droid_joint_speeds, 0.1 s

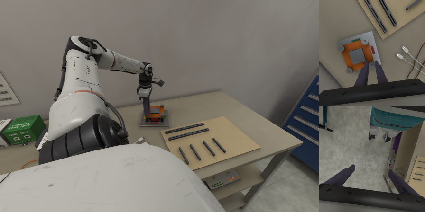R joints 125 30 -89 100 -56 102 -106, 371 -104 1206, 0 0 -100, 0 100 0, 128. L joints 22 107 -54 73 -64 66 -62, 254 712 934, 0 0 -100, -47 -88 0, 23. Torso joints 404. Base. Head 70 33. Camera 100 83 1394, 29 79 -54, 94 -34 0

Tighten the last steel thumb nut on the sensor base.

[0.00, 0.01, 0.00, 0.01, 0.00, 0.00, 0.00, 0.00, 0.21, 0.02, -0.16, 0.06, -0.06, 0.01, -1.96, 1.00, 0.000, 0.000, 0.000, 0.00, 0.00, 0.00]
